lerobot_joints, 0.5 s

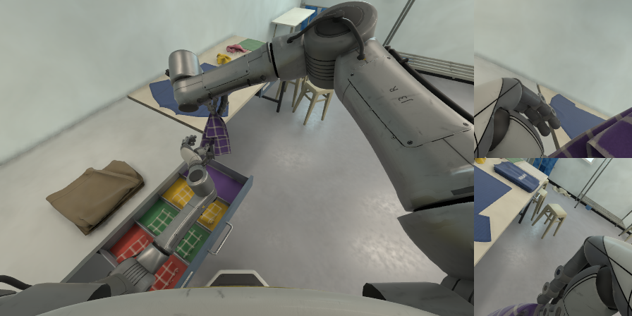R joints 101 16 -98 85 71 -88 133, 696 83 1132, 5 3 -100, 77 -64 2, 0, tips 17 39 135, 26 53 135, 6 58 136, -11 51 132. L joints 8 10 -32 93 -62 -55 147, 666 161 987, 89 -29 -36, -37 -92 -17, 46, tips 14 -20 134, 25 -82 135, 6 -83 135, -11 -83 131. Torso joints 861. Base. Head 0 52. Camera 132 1 1552, 62 0 -79, 0 -100 0
{"right_j1.pos": 101.0, "right_j2.pos": 16.3, "right_j3.pos": -97.6, "right_j4.pos": 84.9, "right_j5.pos": 70.6, "right_j6.pos": -88.2, "right_j7.pos": 132.5, "right_grip.pos": 0, "right_thumb_x.pos": 16.7, "right_thumb_y.pos": 39.5, "right_thumb_z.pos": 134.7, "right_index_x.pos": 25.9, "right_index_y.pos": 52.7, "right_index_z.pos": 135.2, "right_middle_x.pos": 6.1, "right_middle_y.pos": 58.0, "right_middle_z.pos": 136.3, "right_ring_x.pos": -11.2, "right_ring_y.pos": 51.2, "right_ring_z.pos": 131.5, "left_j1.pos": 8.0, "left_j2.pos": 10.0, "left_j3.pos": -31.8, "left_j4.pos": 92.8, "left_j5.pos": -61.5, "left_j6.pos": -55.0, "left_j7.pos": 146.7, "left_grip.pos": 45, "left_thumb_x.pos": 13.5, "left_thumb_y.pos": -19.6, "left_thumb_z.pos": 133.8, "left_index_x.pos": 25.0, "left_index_y.pos": -82.1, "left_index_z.pos": 135.3, "left_middle_x.pos": 6.2, "left_middle_y.pos": -82.5, "left_middle_z.pos": 135.4, "left_ring_x.pos": -11.3, "left_ring_y.pos": -82.9, "left_ring_z.pos": 131.4, "t1.pos": 860.5, "forward.pos": 0.0, "left.pos": 0.0, "turn_left.pos": 0.0, "pan.pos": -0.1, "tilt.pos": 51.6}

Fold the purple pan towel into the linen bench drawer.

{"right_j1.pos": 101.1, "right_j2.pos": 16.3, "right_j3.pos": -97.5, "right_j4.pos": 84.9, "right_j5.pos": 70.7, "right_j6.pos": -88.2, "right_j7.pos": 132.5, "right_grip.pos": 0, "right_thumb_x.pos": 18.7, "right_thumb_y.pos": 60.4, "right_thumb_z.pos": 126.8, "right_index_x.pos": 21.9, "right_index_y.pos": 41.1, "right_index_z.pos": 130.1, "right_middle_x.pos": 5.7, "right_middle_y.pos": 50.0, "right_middle_z.pos": 132.5, "right_ring_x.pos": -11.2, "right_ring_y.pos": 52.0, "right_ring_z.pos": 131.4, "left_j1.pos": 10.5, "left_j2.pos": 9.1, "left_j3.pos": -31.5, "left_j4.pos": 87.9, "left_j5.pos": -62.3, "left_j6.pos": -54.0, "left_j7.pos": 149.0, "left_grip.pos": 45, "left_thumb_x.pos": 13.4, "left_thumb_y.pos": -19.4, "left_thumb_z.pos": 133.8, "left_index_x.pos": 25.0, "left_index_y.pos": -82.1, "left_index_z.pos": 135.3, "left_middle_x.pos": 6.2, "left_middle_y.pos": -82.7, "left_middle_z.pos": 135.4, "left_ring_x.pos": -11.3, "left_ring_y.pos": -83.0, "left_ring_z.pos": 131.5, "t1.pos": 860.1, "forward.pos": -0.1, "left.pos": 0.1, "turn_left.pos": 0.0, "pan.pos": -0.1, "tilt.pos": 51.6}
